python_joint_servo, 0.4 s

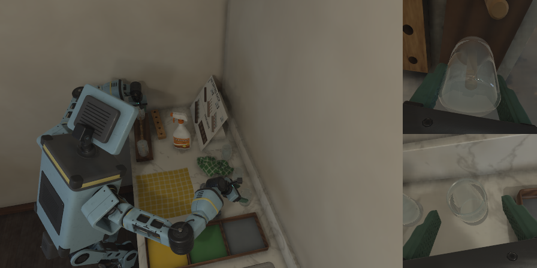R joints 134 72 -114 100 -123 56 61, 610 -503 105, 66 -25 -71, -35 -94 0, 80. L joints 125 50 -98 84 -95 92 -85, 583 383 93, 10 18 -98, -88 48 0, 59. Torso joints 424. Base. Camera -114 -1002 1396, 47 52 -71, 75 -66 1
right.servo_j([2.339, 1.255, -1.986, 1.737, -2.149, 0.978, 1.057])
right.gripper.move(0.080)
left.servo_j([2.186, 0.881, -1.717, 1.474, -1.662, 1.599, -1.488])
left.gripper.move(0.059)
torso.move(0.424)
base.move(0.000, 0.000, 0.000)

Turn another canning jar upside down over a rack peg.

right.servo_j([2.339, 1.254, -1.987, 1.736, -2.149, 0.978, 1.057])
left.servo_j([2.173, 0.885, -1.719, 1.480, -1.668, 1.586, -1.483])
left.gripper.move(0.054)
